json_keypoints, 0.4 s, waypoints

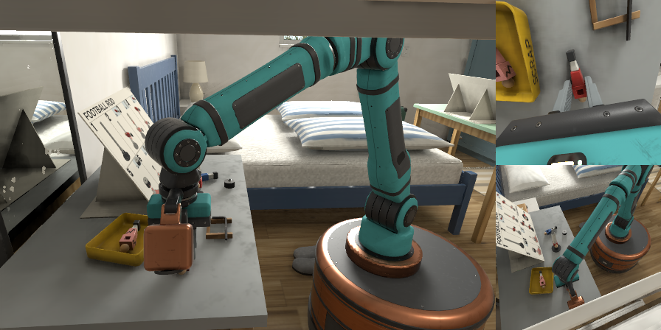R 633 530 24, 1 -2 -100, -98 -19 0, 25. Camera 451 1026 414, 11 -92 -37, -99 -12 2
{"arm": {"points": [632.5, 532.0, 143.7, 655.6, 534.2, 23.8, 611.1, 525.4, 23.6]}}

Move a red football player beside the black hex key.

{"arm": {"points": [632.6, 530.2, 140.8, 662.3, 536.4, 20.9, 603.4, 524.8, 20.8]}}
